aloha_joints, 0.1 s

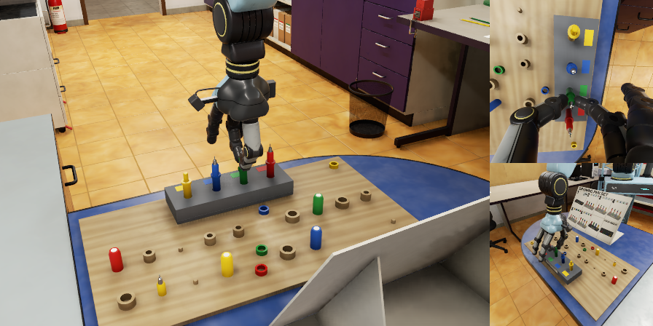R joints 24 46 -7 99 9 31 2, 686 -344 108, 7 -4 -100, 78 -62 8, 7, tips 0 -17 175, 30 97 176, 0 13 177, -30 96 176. Torso joints 530. Camera 254 378 566, 44 -75 -49, -87 -49 -3
[0.414, 0.803, -0.119, 1.720, 0.155, 0.545, 0.043, 0.05, 0.000, -0.017, 0.175, 0.030, 0.097, 0.176, 0.000, 0.013, 0.177, -0.030, 0.096, 0.176, 0.530]

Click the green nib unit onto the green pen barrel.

[0.414, 0.804, -0.119, 1.720, 0.155, 0.544, 0.043, 0.00, 0.000, -0.003, 0.169, 0.030, 0.098, 0.175, 0.000, -0.009, 0.167, -0.030, 0.096, 0.176, 0.530]
